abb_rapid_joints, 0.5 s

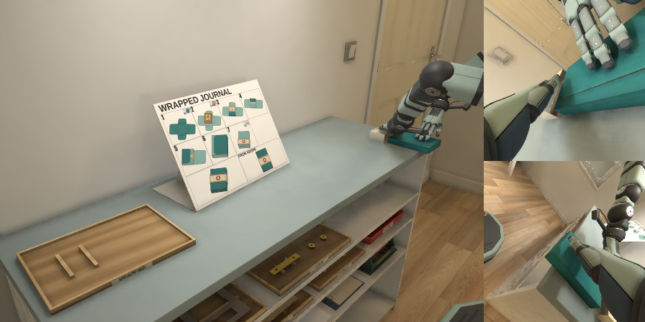R joints 121 18 18 94 -15 -33 -90, 490 -103 875, 0 0 -100, -4 100 0, 25, tips 47 87 63, 23 121 81, 4 129 85, -15 122 81. L joints 104 23 43 91 -1 7 -69, 586 26 858, 18 -20 -96, -65 71 -26, 25, tips 47 -87 62, 23 -120 81, 3 -129 85, -15 -122 82. Torso joints 710. Base. Camera -64 1372 1397, 68 -61 -40, -67 -75 0
T_ROB_R: MoveAbsJ [121.3,18.4,17.5,94.1,-14.8,-33.1,-90.1], vmax, fine, tool0;
T_ROB_R: g_MoveTo 25.3;
T_ROB_R: Set_thumb [46.6,87.1,62.9];
T_ROB_R: Set_index [22.9,121.0,81.2];
T_ROB_R: Set_middle [3.6,129.0,85.5];
T_ROB_R: Set_ring [-14.6,122.5,81.4];
T_ROB_L: MoveAbsJ [103.8,23.3,42.8,90.5,-0.7,7.0,-68.7], vmax, fine, tool0;
T_ROB_L: g_MoveTo 24.7;
T_ROB_L: Set_thumb [47.2,-87.0,62.2];
T_ROB_L: Set_index [23.0,-120.0,81.2];
T_ROB_L: Set_middle [3.0,-128.6,85.5];
T_ROB_L: Set_ring [-14.9,-121.5,82.0];
Set_torso [709.8];
Set_base [0.0,0.0,0.0];

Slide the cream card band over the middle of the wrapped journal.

T_ROB_R: MoveAbsJ [121.3,18.2,17.5,94.0,-14.7,-33.1,-90.1], vmax, fine, tool0;
T_ROB_R: g_MoveTo 24.3;
T_ROB_R: Set_thumb [46.7,87.5,63.2];
T_ROB_R: Set_index [23.1,122.2,80.2];
T_ROB_R: Set_middle [3.6,127.5,87.3];
T_ROB_R: Set_ring [-14.6,123.6,80.4];
T_ROB_L: MoveAbsJ [104.0,23.6,42.2,91.2,-1.4,5.9,-69.8], vmax, fine, tool0;
T_ROB_L: g_MoveTo 22.8;
T_ROB_L: Set_thumb [47.0,-87.0,62.3];
T_ROB_L: Set_index [22.9,-120.0,81.1];
T_ROB_L: Set_middle [4.1,-124.4,90.0];
T_ROB_L: Set_ring [-14.6,-122.1,81.7];
